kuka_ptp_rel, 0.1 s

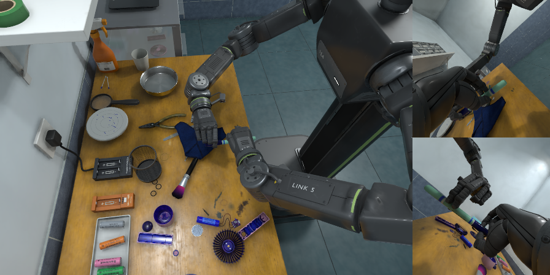R joints 55 11 -65 73 126 -44 -75, 493 170 117, -8 70 -71, -6 71 70, 2, tips 13 28 89, 15 48 92, 5 37 53, -9 36 47, -18 35 43. L joints -57 120 27 113 12 39 59, 419 159 131, 4 -50 -86, -7 86 -51, 5, tips 14 -29 104, 21 -46 105, 7 -47 105, -9 -36 47, -18 -35 43. Torso joints 630. Camera 560 514 721, -7 -53 -84, -99 11 1

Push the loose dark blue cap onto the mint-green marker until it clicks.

R: PTP_REL {A1 -0.14, A2 0.32, A3 -0.06, A4 0.58, A5 -0.12, A6 0.20, A7 0.21}
R: GRIP(0.0)
L: GRIP(0.0)
